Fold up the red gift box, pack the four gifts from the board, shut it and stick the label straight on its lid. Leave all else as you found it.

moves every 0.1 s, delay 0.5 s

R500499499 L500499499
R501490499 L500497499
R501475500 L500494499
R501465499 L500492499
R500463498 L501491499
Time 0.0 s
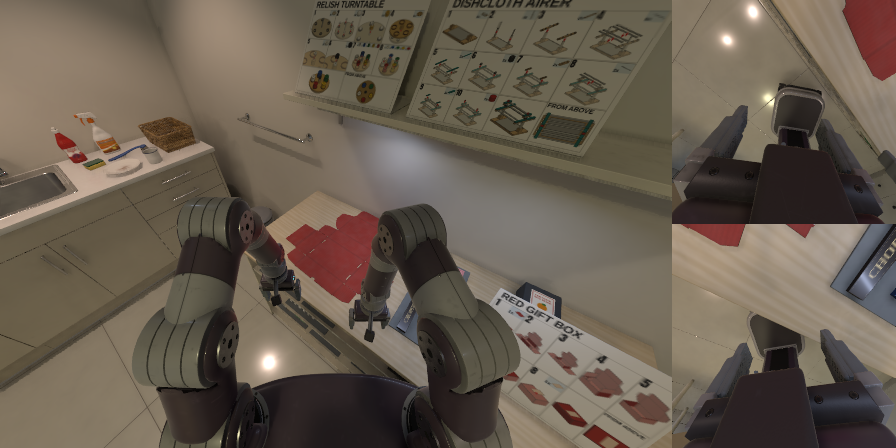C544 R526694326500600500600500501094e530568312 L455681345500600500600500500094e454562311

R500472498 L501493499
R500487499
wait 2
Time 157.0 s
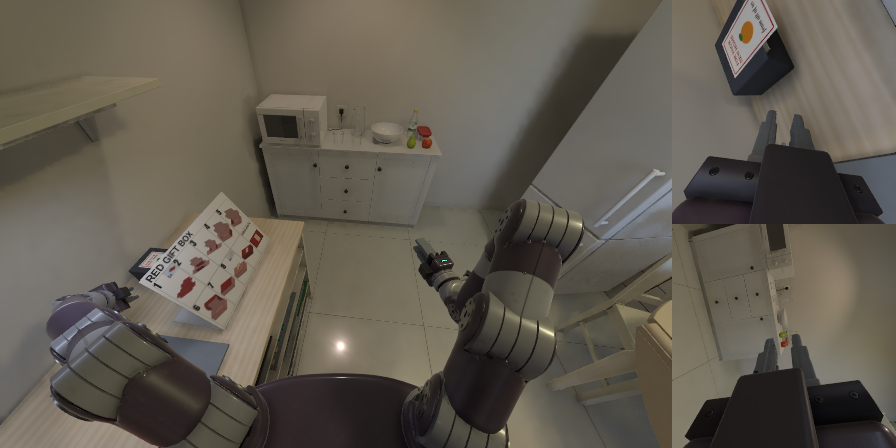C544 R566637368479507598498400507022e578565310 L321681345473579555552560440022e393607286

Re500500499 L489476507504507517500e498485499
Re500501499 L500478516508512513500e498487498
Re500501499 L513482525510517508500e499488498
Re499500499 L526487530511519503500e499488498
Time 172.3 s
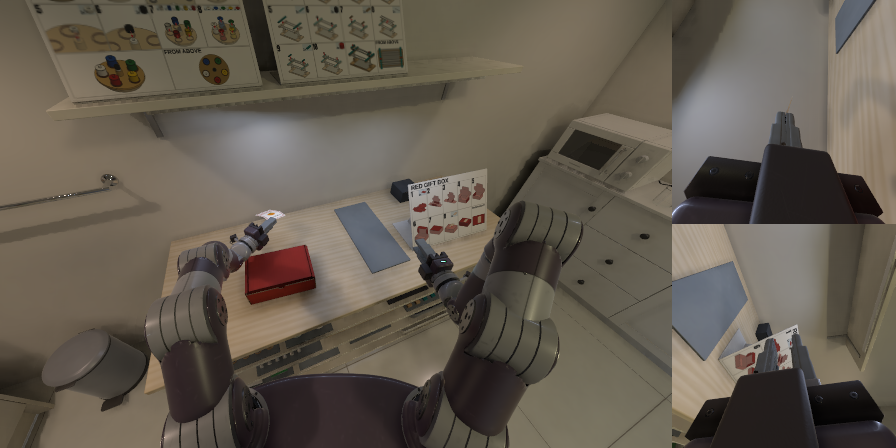C544 R566638368479507598498400507022e578565309 L439656418546500589501600499000e428605323

L529499505500504500500 B499502522
L528499504500504500500 B500502521
L528498504500504500500 B500502520
L527499504500504500500 B500502520
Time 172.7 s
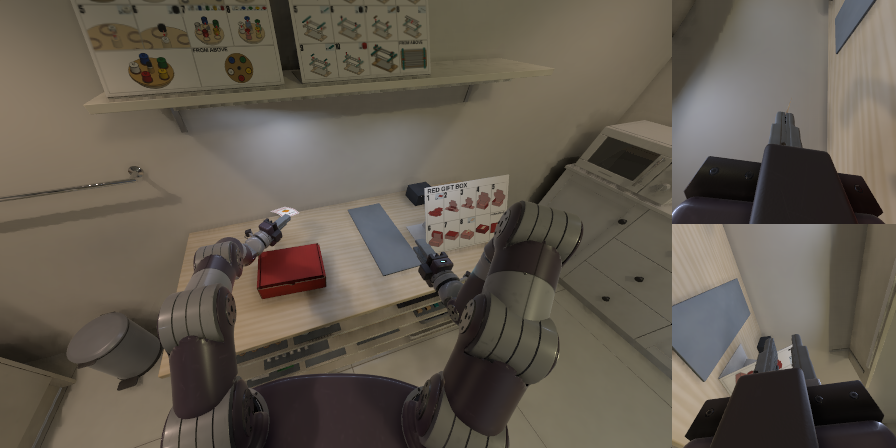C544 R566638368479507598498400507022e578565309 L452656422552500585501600499000e434607326

L526499503500504500500 B499502520
L526499502500504500500 B499502519
L524499501500504500500 B500502518
L523498501501503500500 B500502518
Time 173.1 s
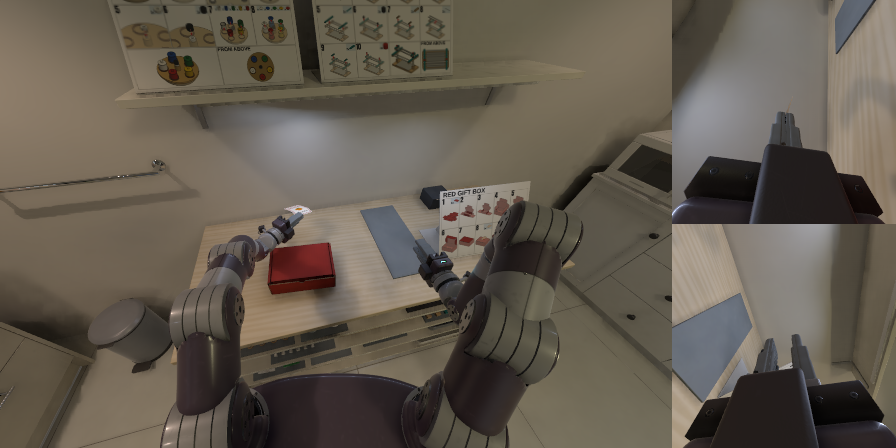C544 R566638368479507598498400507022e578565309 L465656425558500582500600499000e440608329

L522500502500503500500 B500501517
L522499501500503500500 B500501516
L521498500500503500500 B499502515
L519499499500503500500 B499502514
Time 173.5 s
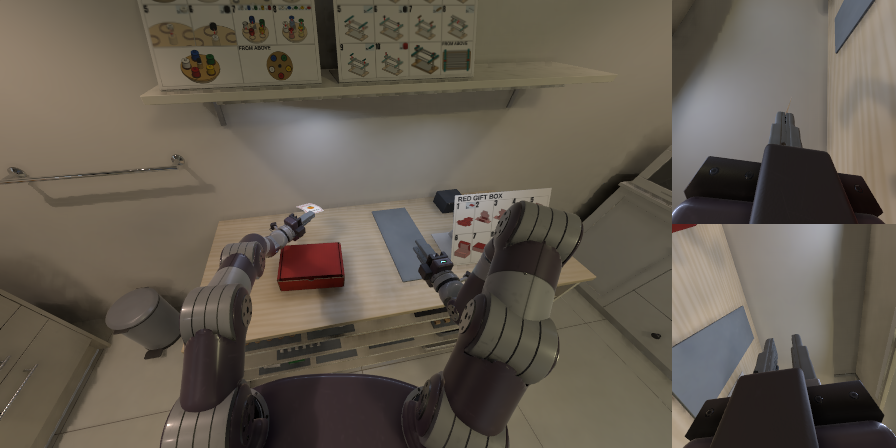C544 R566638368479507598498400507022e578565309 L477656427563501578500600499000e445610330

L517498499500503500500 B500501513
L517499500500503500500 B500501513
L516500500500502500500 B500501512
L514499499500502500500 B500501511
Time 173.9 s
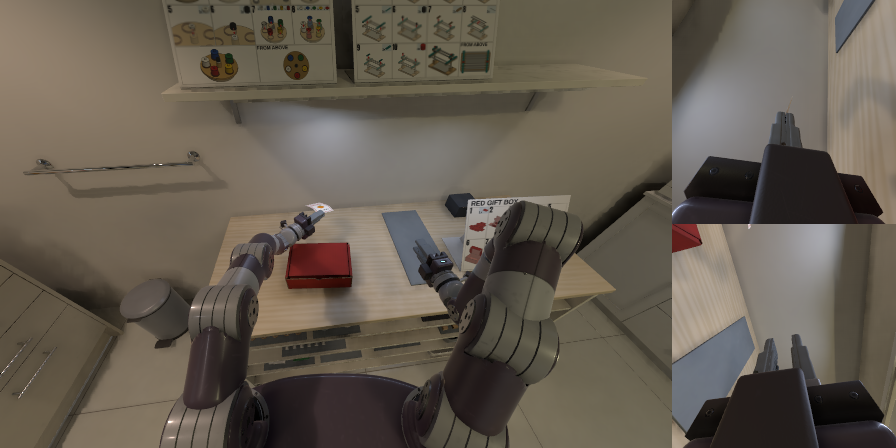C544 R566638368479507598498400507022e577565309 L486656428566500575500600499000e449612331

L513498498500502500500 B500501510
L511499498 B500501509
L510499499500501500500 B500501508
L509499499500502500500 B500501507
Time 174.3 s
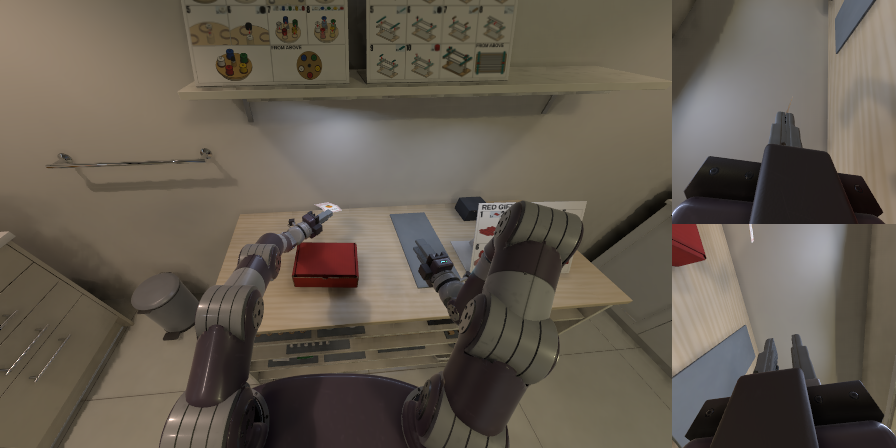C544 R566638368479507598498400507022e578565309 L495656428570501572500600499000e453614332

L508498499 B499501506
L506498499 B499500505
L504498498501501500500 B500500504
L503499498
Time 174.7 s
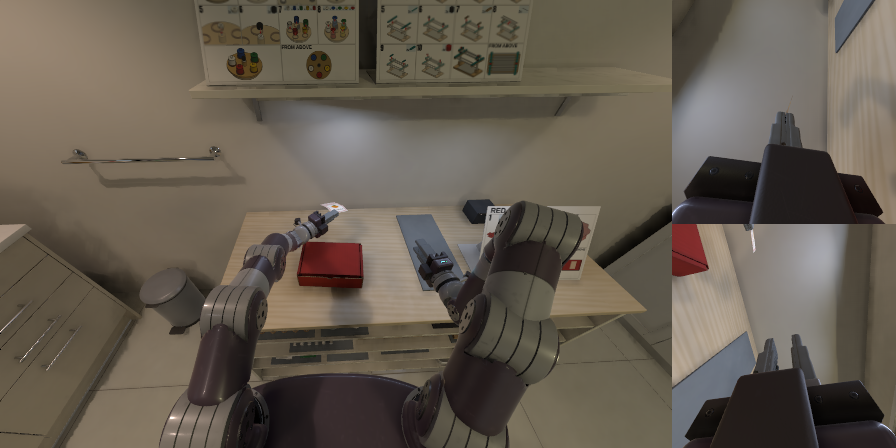C544 R566638368479507598498400507022e578565309 L501656428571501570500600499000e456615332

L502500499 B500500501
L501499499
hold
hold
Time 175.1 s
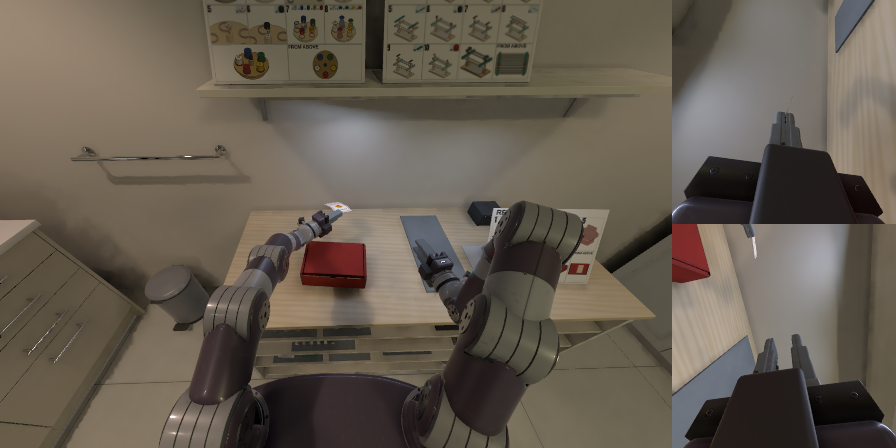C544 R566638368479507598498400507022e578565309 L505656428573501569500600499000e458616332

hold
R481510498496502499500 L497500478500506500500
R462520497493504499500 L495501457500512500500
R454523496492504498500 L492501450500515500500
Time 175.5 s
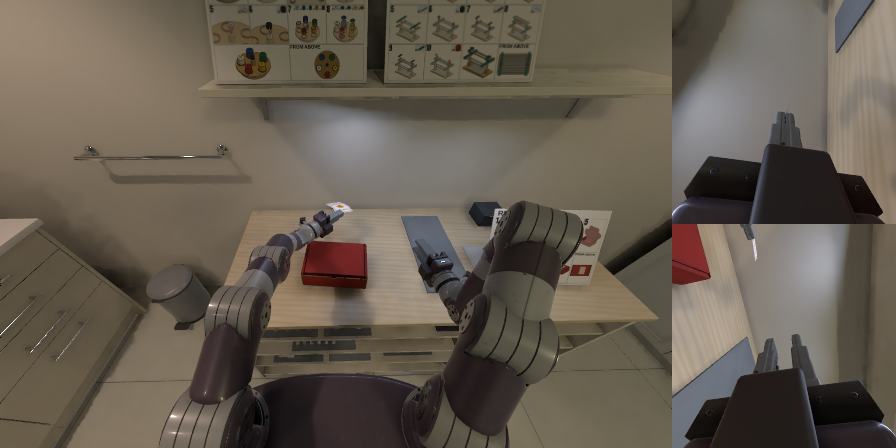C544 R566638368479507598498400507022e578565309 L506656428573500568500600499000e458617332

R454522497491504498500 L492501451500516500500
R455521496491505498500 L493500451500516499500
R456520495492505499500 L495500449501516499500
R455517494499506502500 L494500448501517500500
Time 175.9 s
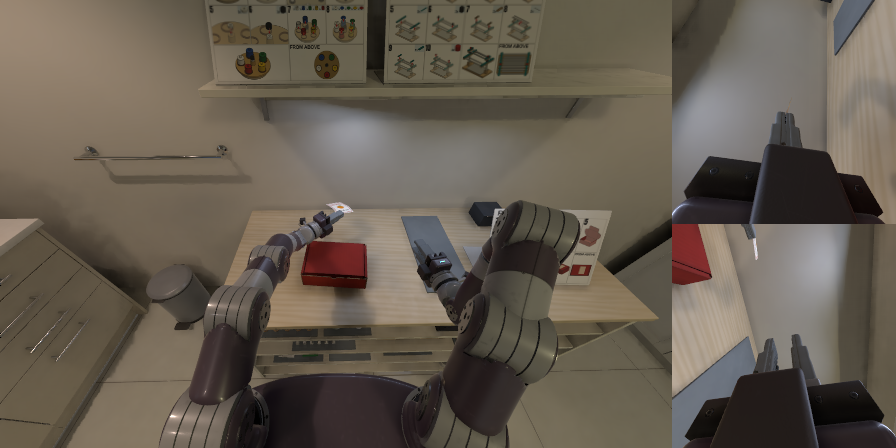C544 R563640368480509598498400509022e574566310 L506656425576501566500600499000e457615332

R455514494506508505500 L494500449500517500500
R455512494510508507500 L493501450500517500500
R455510494512508507500 L494501453500515499500
R456508494513509507500 L497500469500510499500
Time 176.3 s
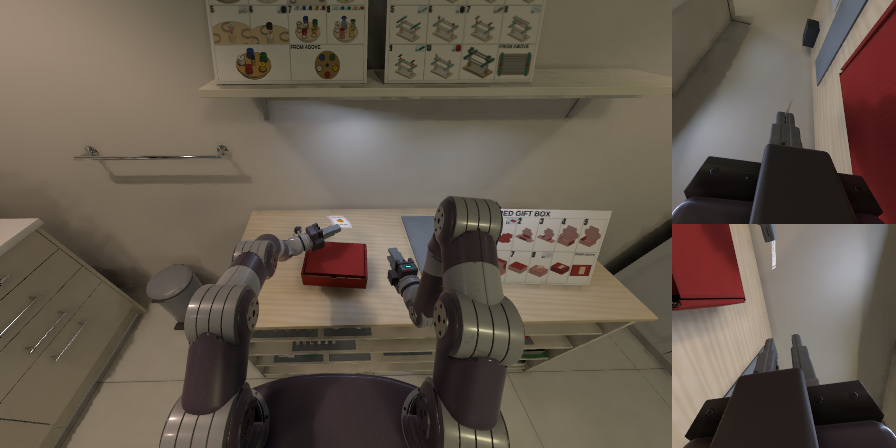C544 R544650367487522597497402522022e553569319 L503657404587501548500600499000e452607329

R460507496512509507500
R470505509509507506500
R481503521505504504500 L501500499
R492501517
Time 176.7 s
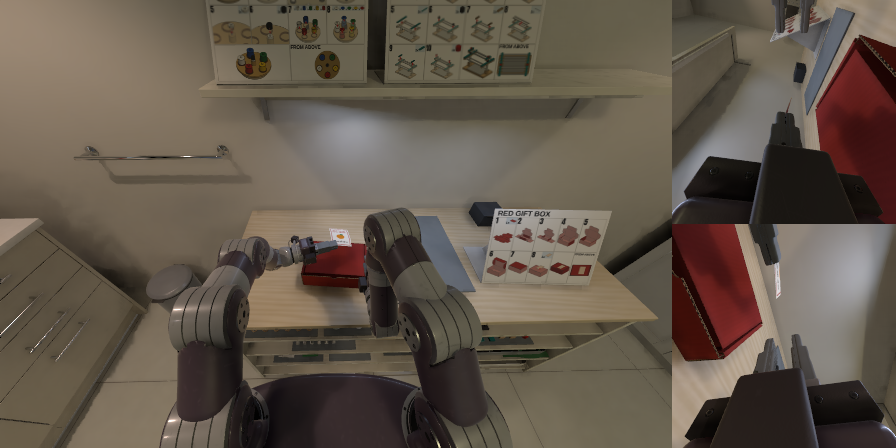C544 R524657365496516599505402517022e522580321 L500658382596501527499600500000e447602326

R499500506
hold
hold
hold
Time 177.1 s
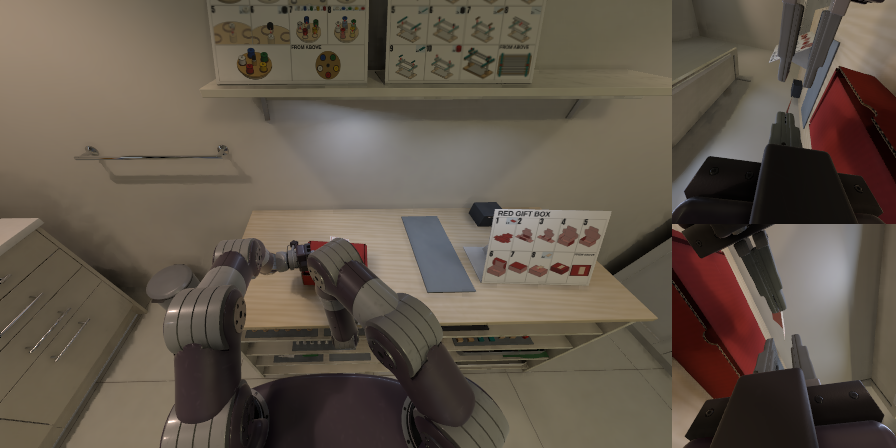C544 R508660366507500600515401498022e499592313 L500658375598500519500600500000e446602325

hold
R502499500
Re504501496 L501499500
hold
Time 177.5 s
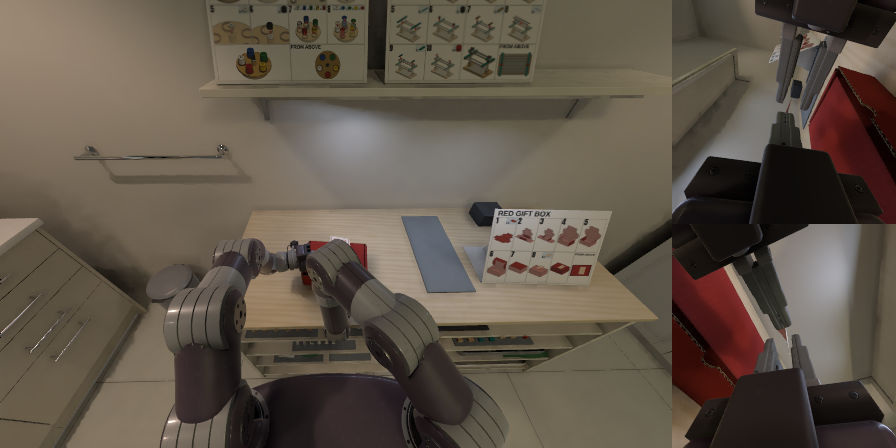C544 R505660370508498600517401497022e499593314 L499658375598500519500600500000e446602325

hold
hold
R502498509
R504496518
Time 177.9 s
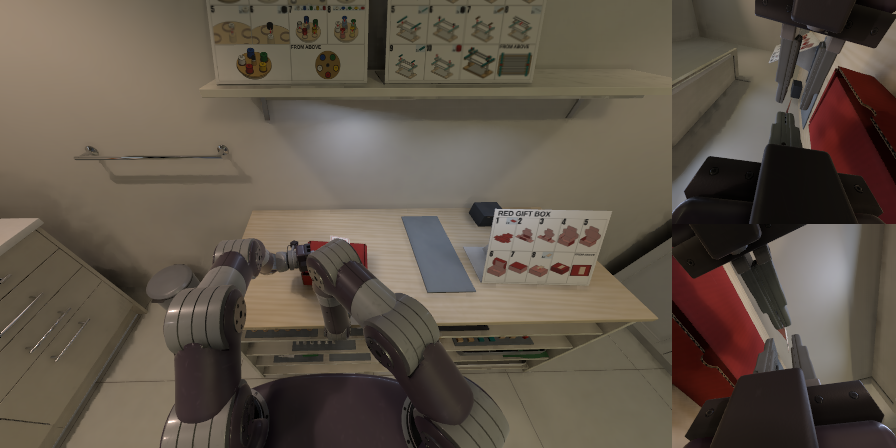C544 R505660370508498600516401497022e499593314 L499658375598500519500600500000e446602325

R503497518 L501500499
R502498513
hold
R500499500
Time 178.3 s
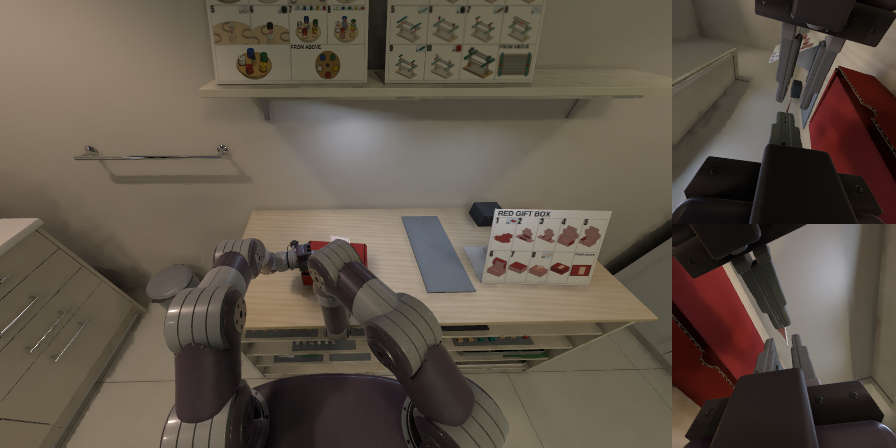C544 R505660371508498600516401497022e499593314 L499658375598500519500600500000e446602325

R500499499
R501499499501500500478
hold
hold
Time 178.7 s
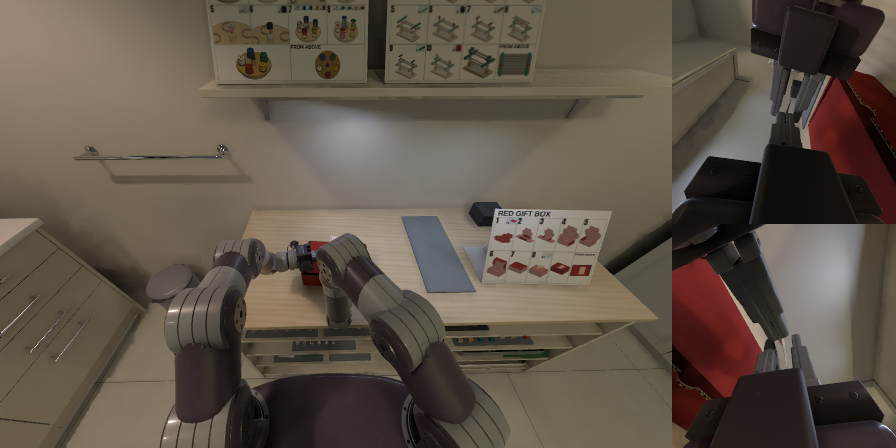C544 R507660378508498600516401497022e503592317 L499658375598500519500600500000e446602325

hold
R500499499 L500499499500500500516
hold
hold
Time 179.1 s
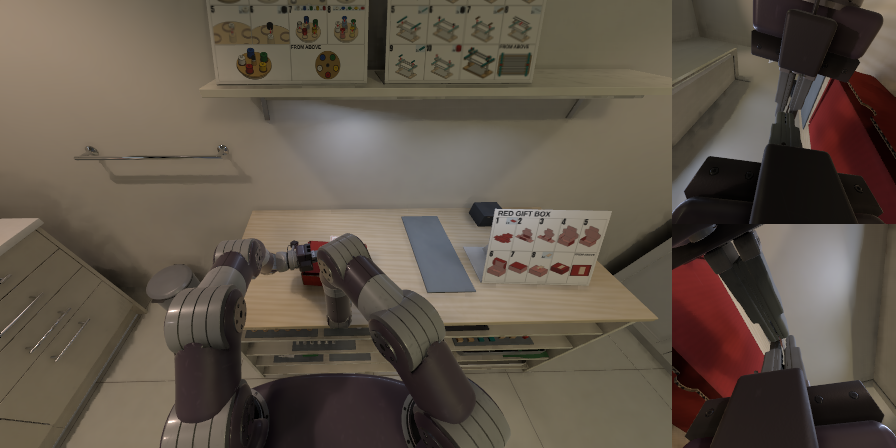C544 R507660378508498600516401496000e504592317 L499658375598500519500600500000e446602325

R501499499500500500500
L497499498
L480499495
L466499492
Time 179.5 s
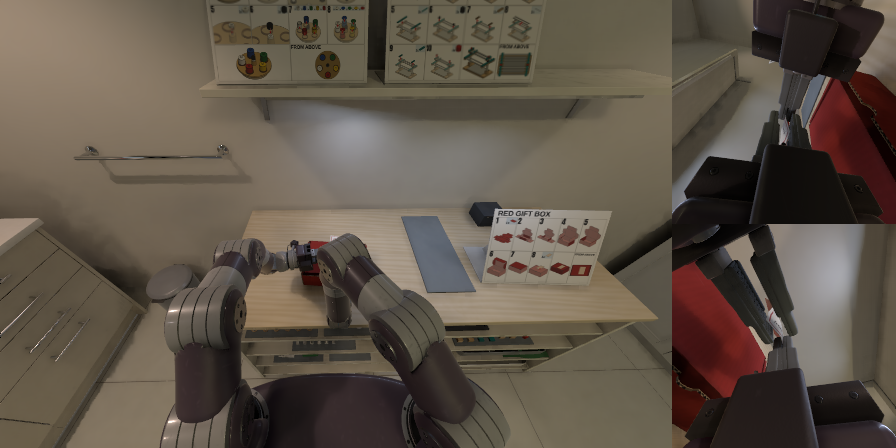C544 R506660378508498600516401497000e504592317 L499658375598499519500600501016e446602325

L474499494
L491499497
hold
hold
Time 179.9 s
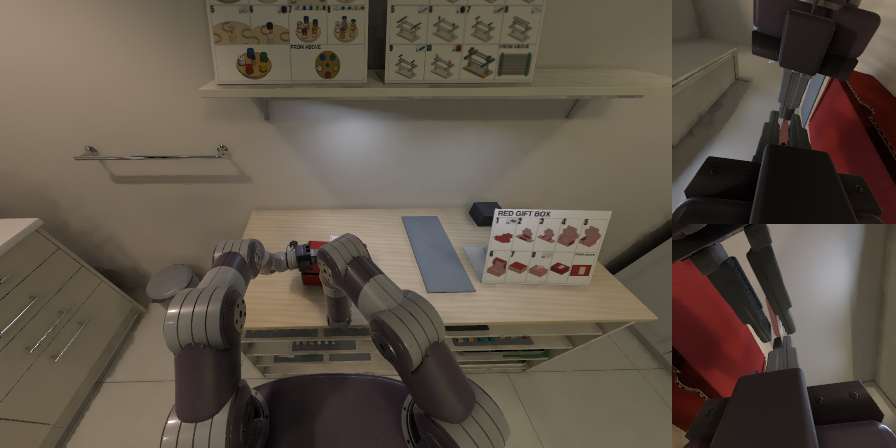C544 R506660378508498600516401497000e503592317 L498658375598500519500600500016e445602325

hold
hold
hold
R500499498
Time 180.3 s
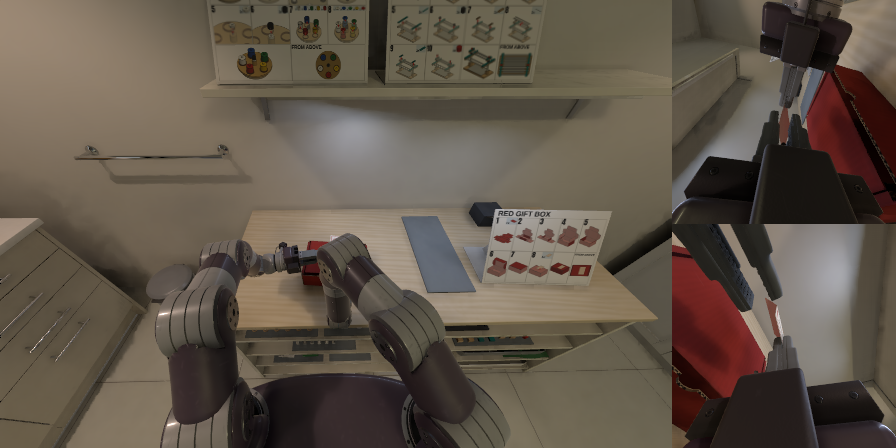C544 R506660378508498600516401497000e504592317 L489658373598499519500600500016e439602324

hold
R501499499
hold
L501499501499500502484
R500501499499500499500 L502499509498500507500
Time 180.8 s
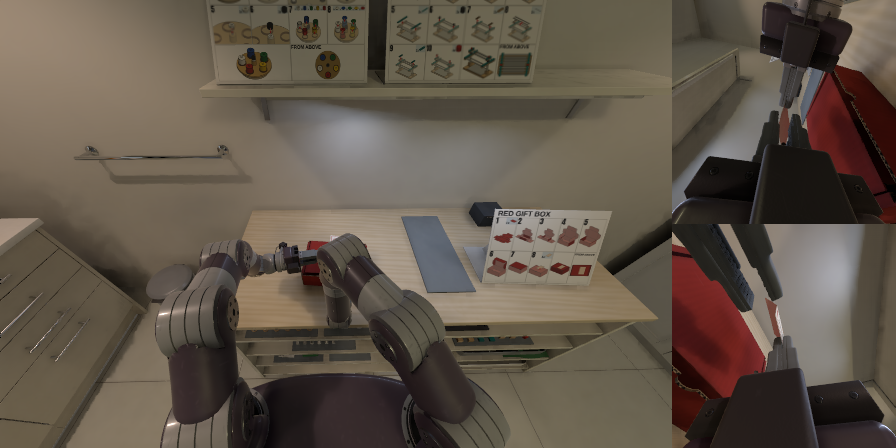C544 R506660378508498600516401497000e504592317 L489658373598499519500600500016e439602324

R500503498497500497500 L504500518498500513500
R501504498496500496500 L504500523497500516500
R501504498496500497500 L504500523497500516500
R501504498496500497500 L504500522497500516500
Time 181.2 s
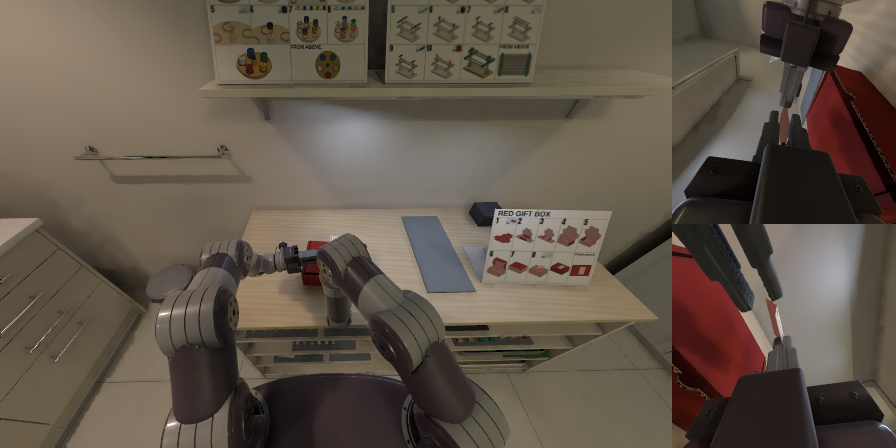C544 R506660378508498600516401497000e504592317 L489658373598500519500600500016e439602324

R501503498496500496500 L504500521497500516500
R501503498496500496500 L505501520497499517500
R501503498497500497500 L508503518498499517500
R501504498497500497500 L514505518498500516500
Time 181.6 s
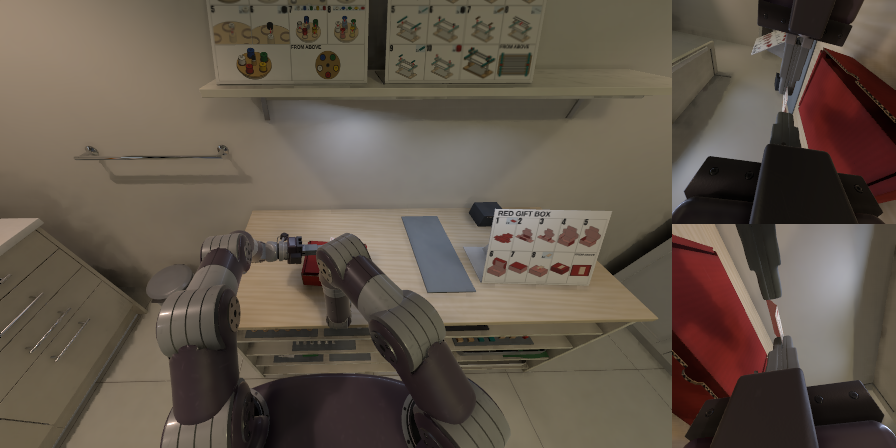C544 R506661378508502600512401501000e503592317 L490659381597519518482598496000e441598325

R501504498496500497500 L520508519497499516500
R501504498496500497500 L525511516497499516500
R501505498496500497500 L526512512498500515500
R501511499496500498500 L520514505499500510500
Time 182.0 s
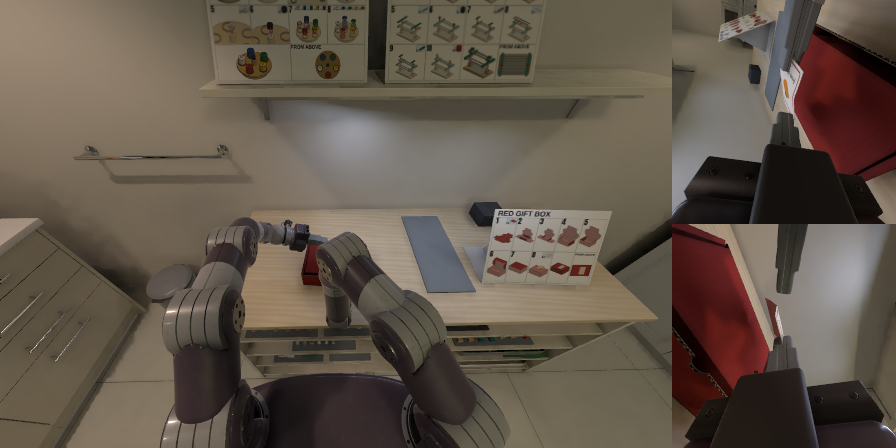C544 R506663377508507599507400507000e503590316 L492660391589542517459591492000e445594327

R501519501496500499500 L513516499
R501522500496500500500 L509517496
R500519497 L508518495
R500510497 L505517497
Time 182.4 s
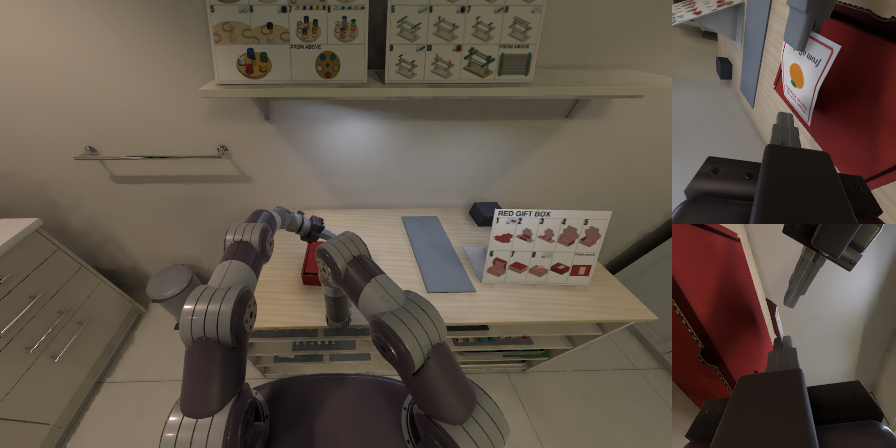C544 R506665377509512599502401512000e503590316 L501664398577562514439578488000e453594329

R500503497 L502516498
L501513498
R500499499499500500514 L501508498
R501499500499500500509 L500503499
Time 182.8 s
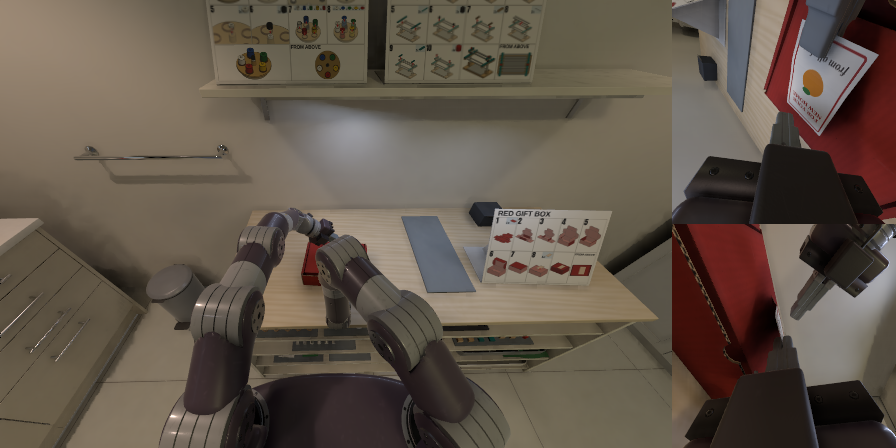C544 R506674377509518598501402518000e503594317 L507671399573567514434574488000e458598331

R501499498
R500498488 L500502499
R498495477
R498491469
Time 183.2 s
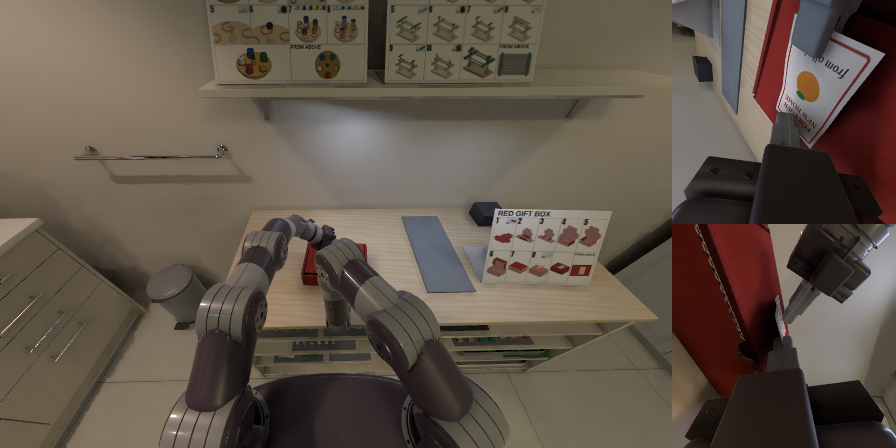C544 R506676376509518598501402518005e502596317 L508678398573567514434574488000e459603332

R499489468 L500502499
R500493479
R500497493
hold
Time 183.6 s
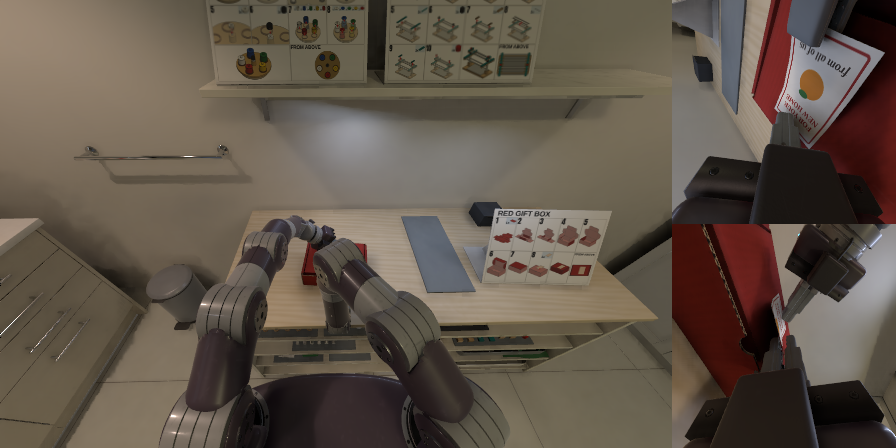C544 R506675375509519598501402519009e501595317 L507678398573567514435575488000e459603332

hold
R520495496499500500540 L500496499
R541491492496500501540 L499491495
R549489491495500501540 L499492476
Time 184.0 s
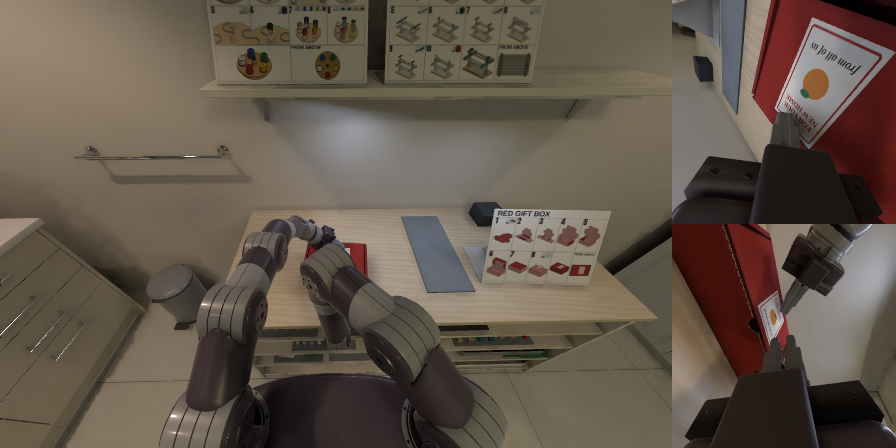C544 R505672363509519598501402519009e496592311 L508678399573566514435575488000e459604333

R549488490495500500522 L498498458
R548488490496500500500 L499504467
R548488490496500501500 L500508487
R548489492495500501500 L500509499
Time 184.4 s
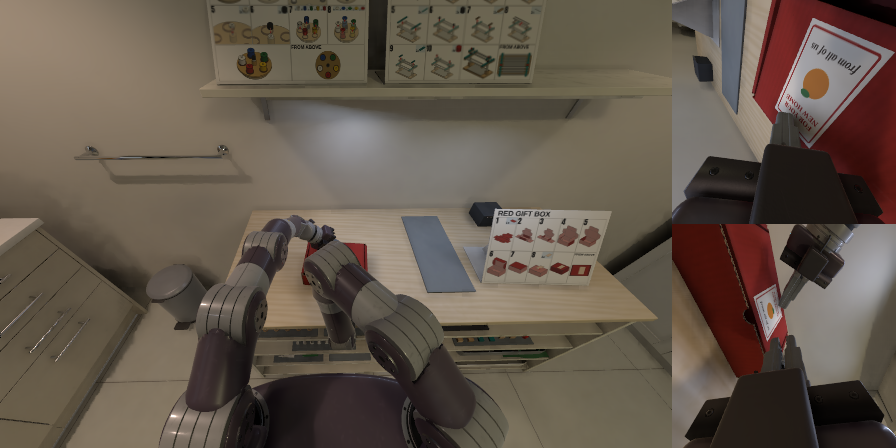C544 R511671362509521597501402521023e498591311 L508677398573567514435575488000e459603332

R548489492495500500500e569479500 Le500504502
R548488491496500500500
R544489491496500500500 L501500499
R527492495497500500500 L501495499
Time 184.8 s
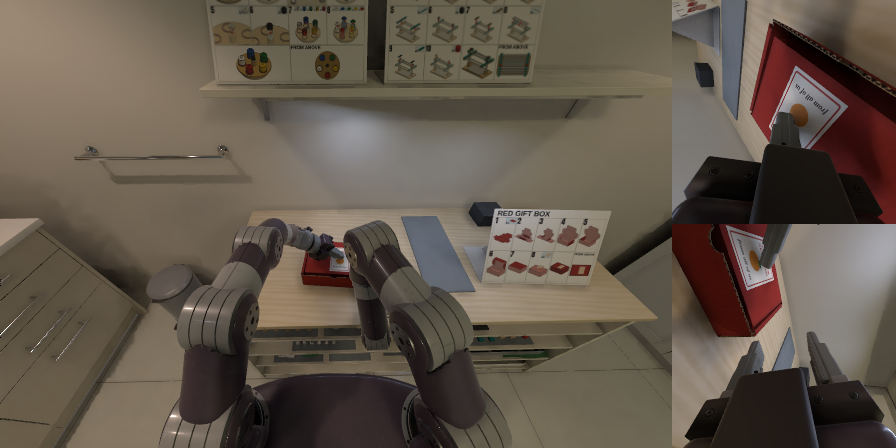C544 R532666358508528596502404528060e516584320 L506678387573567515434575488000e459593327

R509497498 L500490496
L498492482
L497497469
Re499498491 L498504475
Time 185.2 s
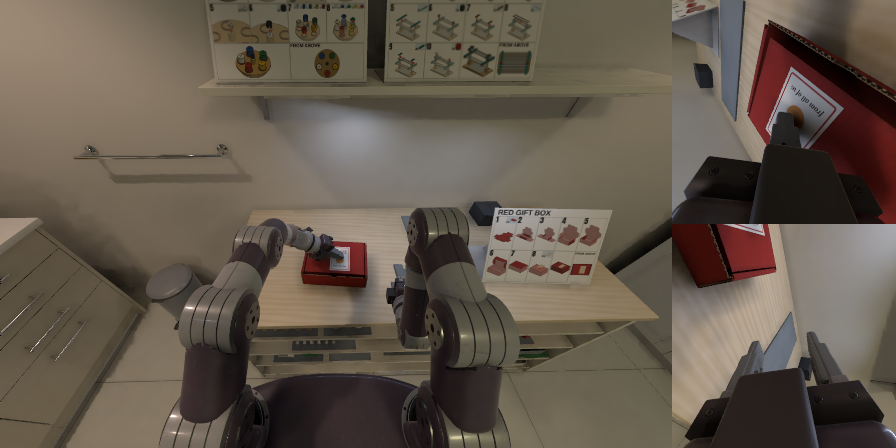C544 R552660354508535593502406535060e545575320 L506678387573566514435575488000e458594328

L499509490
L500509498
L500505501
L500502500
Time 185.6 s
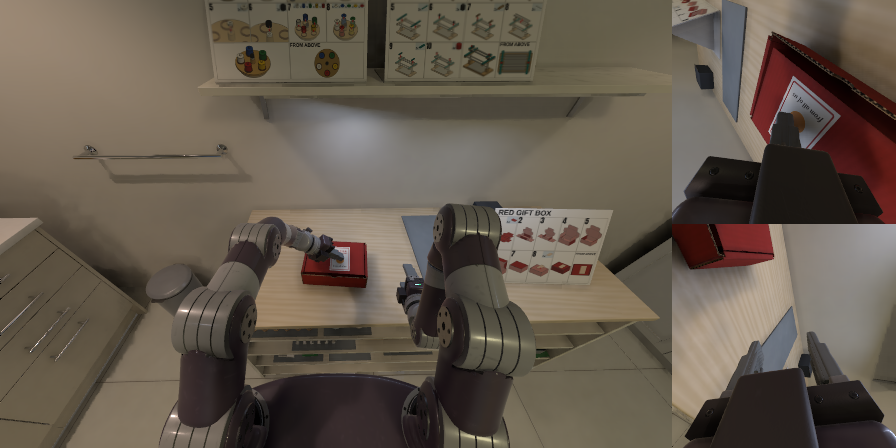C544 R557659353507537592502407537060e556571316 L506675383573567514434574488000e458590325

L500498500
L500489500
L500480499
L499483498
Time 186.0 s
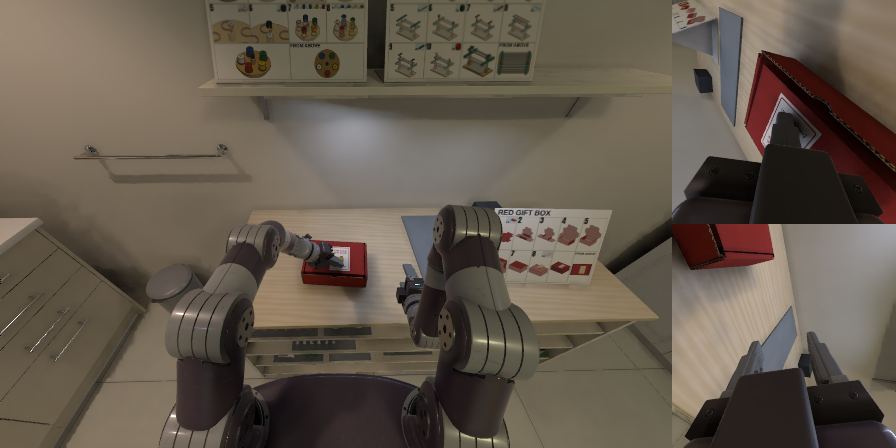C544 R557659353508537593502407537060e556571316 L506678378573567514435575488000e458589323

hold
hold
hold
hold
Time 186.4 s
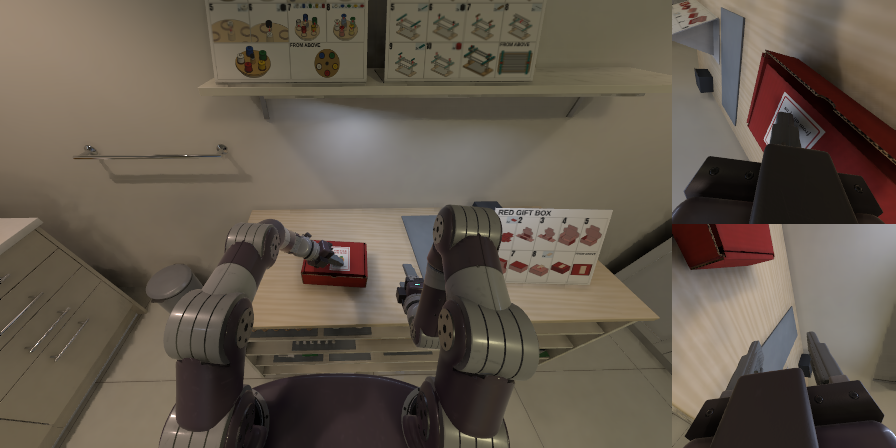C544 R557659353508537592502407537060e555571316 L506676378573567514434574488000e458587323

R500499499 L500499499
hold
L499499499
L499499499
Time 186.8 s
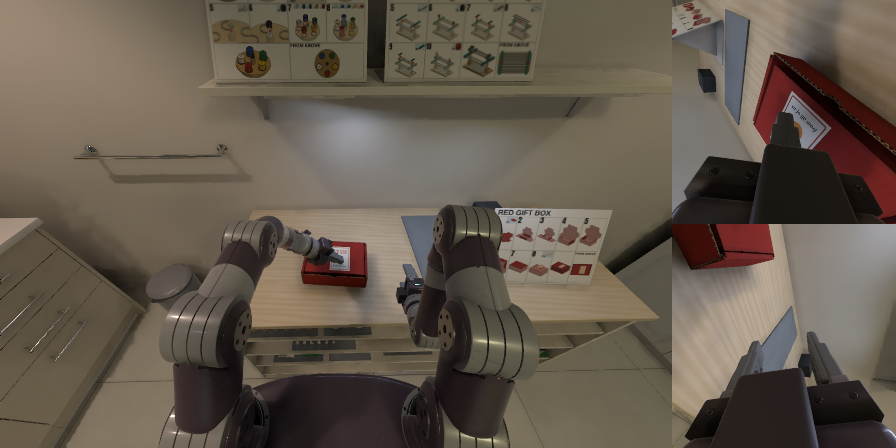C544 R557659353508537593502407537060e555571316 L506672378573567514434574488000e458584322

hold
hold
L490481498500500500540
L477464498500500500540
L463465497500500500540
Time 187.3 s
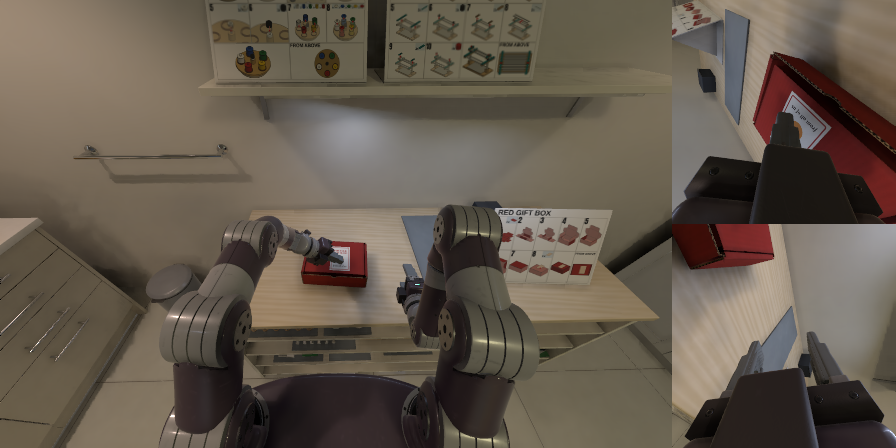C544 R557659353508537593502407537060e556571316 L505672378573567514434574488000e458584322

L453476497500500500523
L448481497
L447482498
L448481498
L448482497
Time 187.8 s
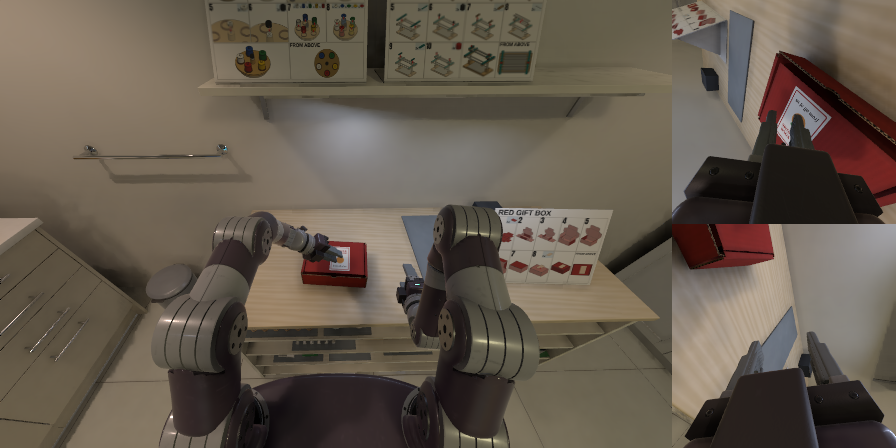C544 R557659353508537593502407537060e555571316 L501665377573567514434574488037e455579319

L448482497
L452483497
L470489498
hold
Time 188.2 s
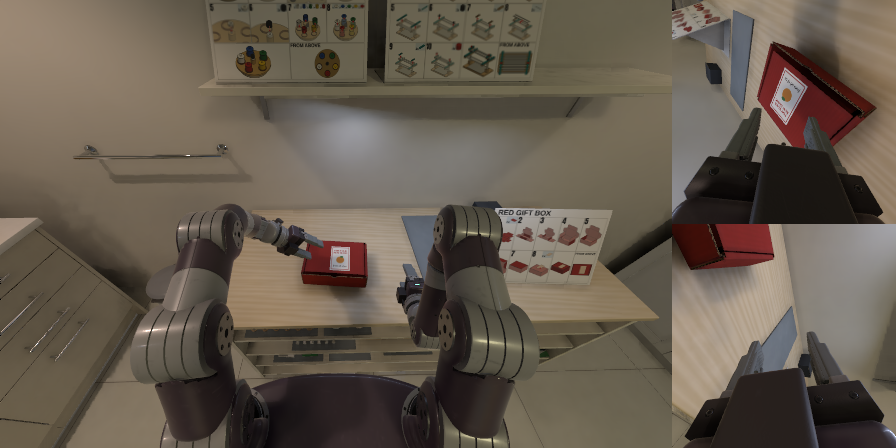C544 R557659353508537593502407537060e556571316 L480656377573567515435575488060e444573316

L500499499
hold
hold
hold
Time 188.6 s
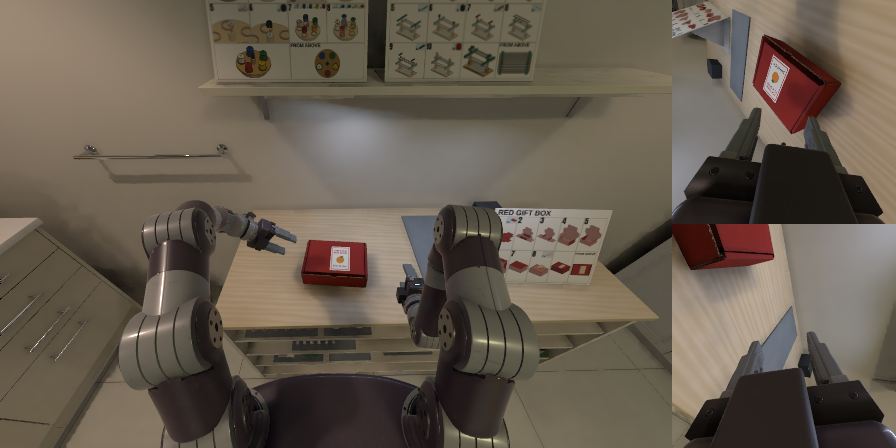C544 R557659353508537593502407537060e556571316 L460649376573567515435575488060e433571314

hold
hold
L500499499
hold
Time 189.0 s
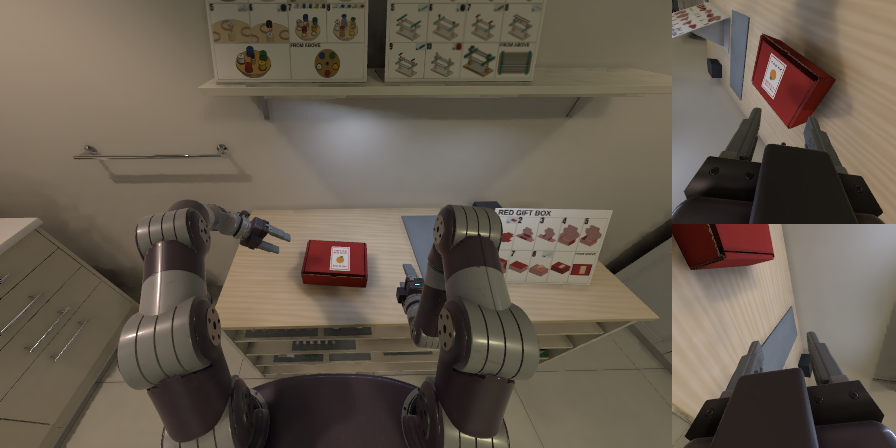C544 R557659353508537593502407537060e556571316 L455647376573567514434574488060e432571313

hold
hold
hold
hold
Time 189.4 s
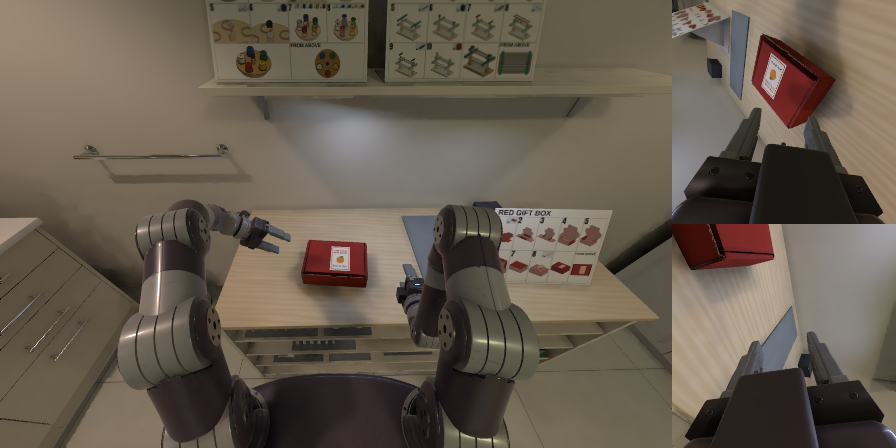C544 R557659353508537593502407537060e556571316 L455647376573567514434574488060e432571313

hold
hold
hold
hold
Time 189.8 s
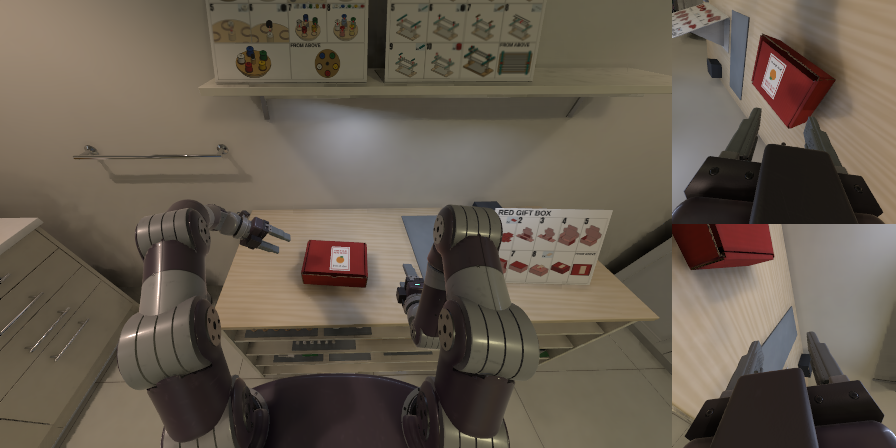C544 R557659353508537593502407537060e556571316 L455647376573567514434574488060e432571313

done
